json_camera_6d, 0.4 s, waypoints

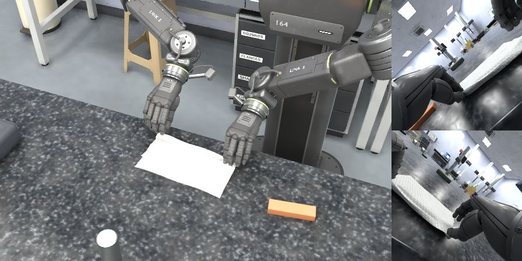R -76 -8 1142, -15 90 41, -38 33 -86, 24, tips 13 21 104, 18 58 105, 4 58 105, -11 58 102, -23 60 92. L 77 67 1097, -24 93 29, 42 -17 89, 0, tips 13 -32 105, 18 -43 106, 4 -41 106, -11 -38 103, -23 -40 92. Camera 836, 0 -72 -70
{"right": {"position": [-0.076, -0.008, 1.142], "rotation": [0.913, 0.283, -0.293, -0.379, 0.329, -0.865], "gripper": 0.024, "thumb": [0.013, 0.021, 0.104], "index": [0.018, 0.058, 0.105], "middle": [0.004, 0.058, 0.105], "ring": [-0.011, 0.058, 0.102], "little": [-0.023, 0.060, 0.092]}, "left": {"position": [0.077, 0.067, 1.097], "rotation": [-0.874, -0.333, 0.354, 0.424, -0.168, 0.890], "gripper": 0.000, "thumb": [0.013, -0.032, 0.105], "index": [0.018, -0.043, 0.106], "middle": [0.004, -0.041, 0.106], "ring": [-0.011, -0.038, 0.103], "little": [-0.023, -0.040, 0.092]}}

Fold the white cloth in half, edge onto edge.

{"right": {"position": [-0.092, -0.015, 1.119], "rotation": [0.903, 0.298, -0.309, -0.424, 0.508, -0.750], "gripper": 0.024, "thumb": [0.013, 0.021, 0.105], "index": [0.018, 0.058, 0.105], "middle": [0.003, 0.058, 0.105], "ring": [-0.011, 0.058, 0.102], "little": [-0.023, 0.060, 0.092]}, "left": {"position": [0.076, 0.067, 1.097], "rotation": [-0.874, -0.333, 0.354, 0.427, -0.178, 0.887], "gripper": 0.000, "thumb": [0.016, -0.057, 0.093], "index": [0.016, -0.027, 0.098], "middle": [0.004, -0.034, 0.101], "ring": [-0.011, -0.038, 0.103], "little": [-0.023, -0.040, 0.092]}}
